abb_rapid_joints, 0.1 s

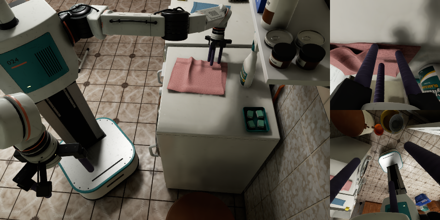R joints 146 19 43 92 117 91 -9, 590 -97 1212, 0 0 -100, 41 -91 0, 116. L joints 94 36 -67 72 -128 106 5, 342 767 873, 22 -31 -93, 58 80 -13, 49. Torso joints 784. Camera 951 -16 1789, -48 33 -81, 64 77 -5
T_ROB_R: MoveAbsJ [146.4,19.0,42.6,91.5,116.7,90.5,-8.9], vmax, fine, tool0;
T_ROB_R: g_MoveTo 116.0;
T_ROB_L: MoveAbsJ [93.7,36.5,-66.6,71.8,-127.9,106.5,4.6], vmax, fine, tool0;
T_ROB_L: g_MoveTo 48.9;
Set_torso [784.5];

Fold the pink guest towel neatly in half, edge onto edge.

T_ROB_R: MoveAbsJ [146.4,19.0,42.6,91.5,116.7,90.6,-9.0], vmax, fine, tool0;
T_ROB_L: MoveAbsJ [93.7,36.5,-66.5,71.8,-128.0,106.6,4.5], vmax, fine, tool0;
T_ROB_L: g_MoveTo 49.0;
